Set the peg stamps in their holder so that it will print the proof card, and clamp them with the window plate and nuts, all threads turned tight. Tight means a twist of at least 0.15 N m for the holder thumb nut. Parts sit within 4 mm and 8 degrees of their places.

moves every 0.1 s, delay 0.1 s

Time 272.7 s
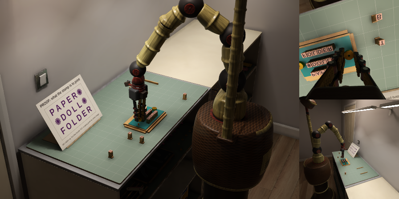C530 R488802732500600500433501426024e548649719

hold
hold
hold
hold
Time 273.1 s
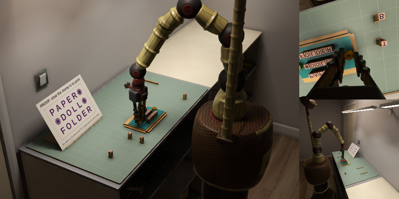C530 R488804733500600500433500426024e547650720

hold
hold
R500499500
hold
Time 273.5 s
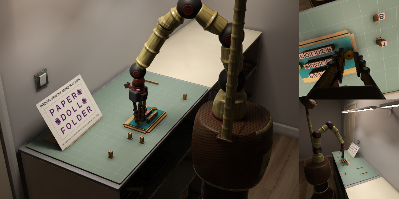C530 R488804733500600500433500426024e547650720

hold
hold
R500500503
R498502506
R498502505
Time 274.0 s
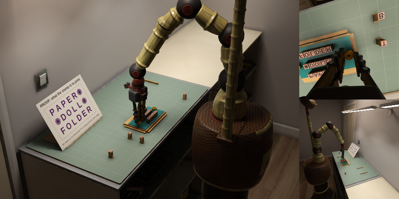C530 R487805733500600500433500426024e546651720

hold
R501499500
hold
hold
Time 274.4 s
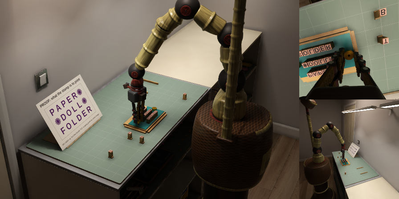C530 R486806734500600500433500426024e545652721

R501498501
hold
hold
hold
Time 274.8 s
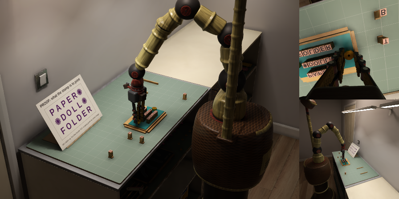C530 R486806734500600500433500426024e545652721

R502499500
R502501500
R502502500
R501502501
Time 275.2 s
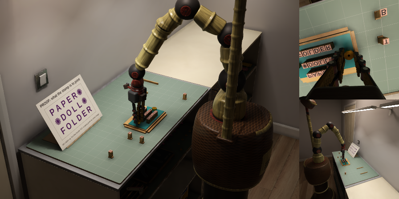C530 R486807734500600500433500426024e545652721

R501502501
hold
hold
hold
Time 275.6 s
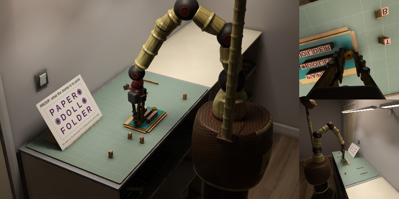C530 R486808734500600500433500426024e544653721

hold
hold
R502498500
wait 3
R502500501
R502501501
R502502500
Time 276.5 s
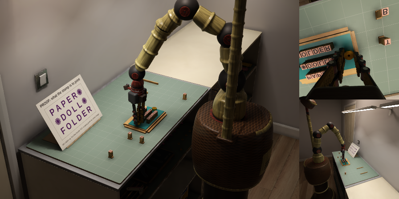C530 R486808734500600500433500426024e544653721

R502501500500502500500
R501500500500513500500
R501499501500526500500
R501499501500543500500
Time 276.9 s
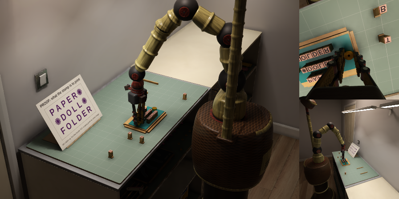C530 R487809734500600500425500434023e543653721

R501499500501556500500
R501499500501562500500
R501499500501563501500
R501500500500564501500
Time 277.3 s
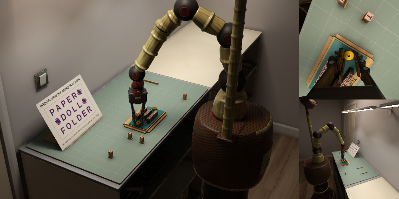C530 R487809734500600500400500505023e543653721

R501500500500564500500
R500499500500564500500
R500499500500564500500
R500499500500563501500
